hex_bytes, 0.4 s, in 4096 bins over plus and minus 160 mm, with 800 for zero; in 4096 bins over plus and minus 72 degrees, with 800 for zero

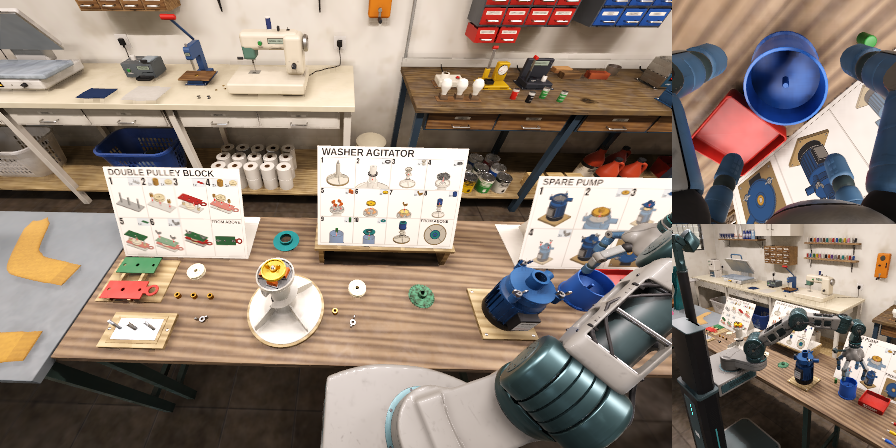R 738 609 375, 0 100 0, 6 0 100, 119, tips 0 -69 157, 69 0 158, 0 69 157, -69 0 158. Base. Head 3 49. Camera 761, 0 75 66, 100 0 0

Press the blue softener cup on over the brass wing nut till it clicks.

8108078E2800800800419800800800800800800800800800800800800800800800800800
